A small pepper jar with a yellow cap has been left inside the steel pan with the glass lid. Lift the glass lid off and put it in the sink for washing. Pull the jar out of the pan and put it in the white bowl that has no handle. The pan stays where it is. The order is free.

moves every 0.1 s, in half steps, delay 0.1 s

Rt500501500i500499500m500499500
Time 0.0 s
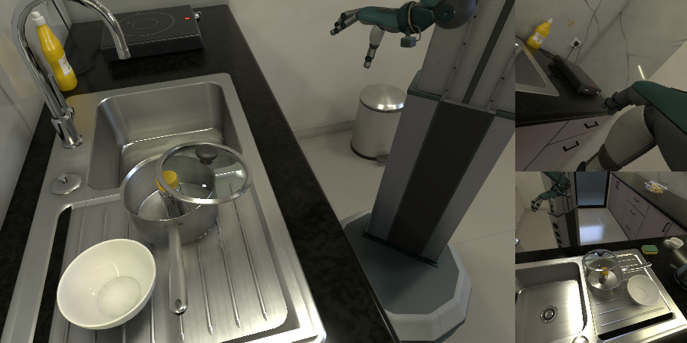C545 R555597457464588529437453562096t515488623i521606624m504606625e548501469

R488500492498496502500t500503501i500498501
R470502481497490505500t500508502i500495501m500497500
R447502468494482509500t500506501i500496501
R428500455490478512500t500501500i500499500m500499500
R418498447488474513500i500501500m500498500
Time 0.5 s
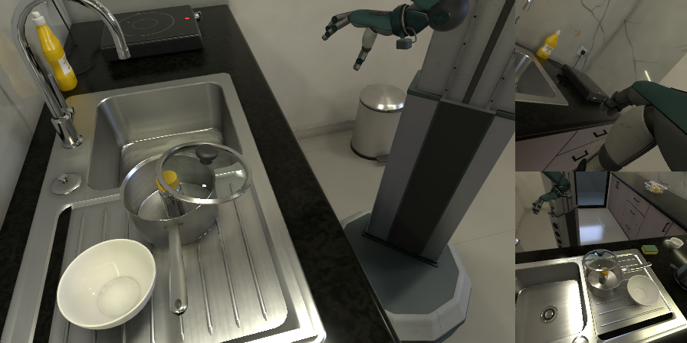C545 R547597452457587523434452558092t515495625i521601625m504603625e543500463

R415498441488474513500t500498500i500499500m500499500
R416496437490474512500t500501500m500497500
R415494433490474512500m500499500
R417492431490474512500t500504501i500498500m500499500
R418490426490476510500t500512502i500492501m500496500
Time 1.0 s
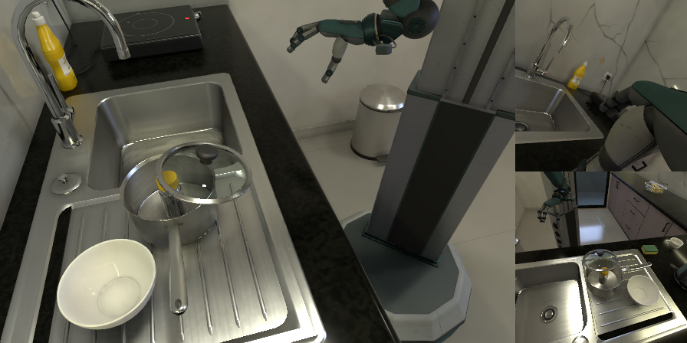C545 R525596436445583504427450547091t515494625i521600625m504601625e531494442

R420486424489476508500t500504501i500498501m500498500
R423482421489476506500t500514501i500492501m500495500
R427476419488478502500t500496499i500501499m500499500
R429468418489480498500t500509500i500492500m500494500
R434464415490480492500t500495498i500502499m500497500
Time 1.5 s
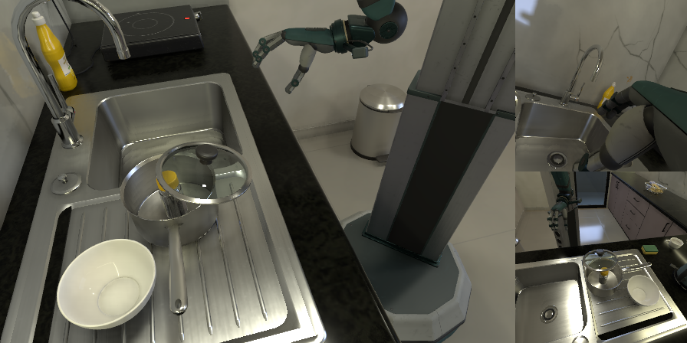C545 R505591416442580484421450536076t515504626i521593626m504597625e526484422

R440462412489480488500t500505500i500496500m500495500
R443462409491480485500t501515499i500489500m500492500
R445464407493482483500t500502500i500499500m500497500
R448474404495482483500t500507499i500495500m500495500
R450484400497482482500t499491499i500504499m500499500
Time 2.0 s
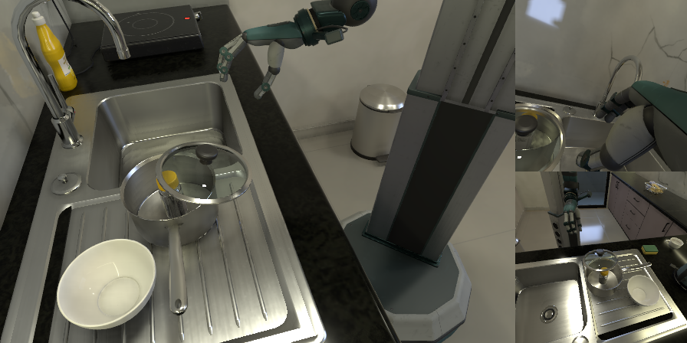C545 R490582392456584469411462525060t516512625i521586626m504589625e529464405

R450502400498482482500i500503499m500501500
R452518403499484484500t500494499i500502499m500499500
R460532422500488488500m500499500
R473540448499492494500m500499500
R485532474500496498500
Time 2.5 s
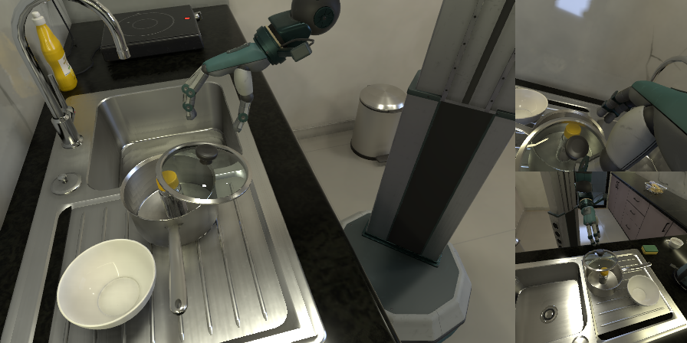C545 R479586369472589463404475513065t515507624i521587625m504587625e532460392

Ri500501500
hold
hold
R500502500t500501500i500499500m500499500
R498516500
